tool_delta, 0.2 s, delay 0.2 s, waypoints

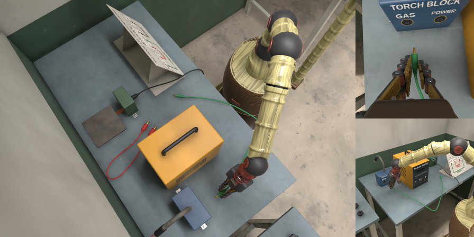R 155 1248 118, -31 92 -24, -57 3 82, 14. Base. Camera 2136, -3 94 34, 100 4 0

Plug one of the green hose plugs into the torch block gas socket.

R532485514499502498486 B500501500
